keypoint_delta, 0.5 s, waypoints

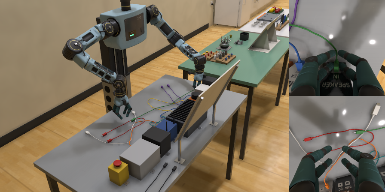R -182 942 1454, 0 100 0, 85 0 53, 23, tips 19 -20 131, 19 20 131, -19 20 131, -19 -20 131. L 340 1004 1845, 1 100 -1, 60 0 80, 4, tips 19 10 130, 19 -10 130, -19 -15 131, -19 12 130. Base. Camera 1051, -3 49 87, 100 6 0

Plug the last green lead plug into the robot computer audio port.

R555529578501500543497500461t500499500i500500500m500500500r500500500 L493463532511500517488500488t500509501i500491501m500496500r500508500
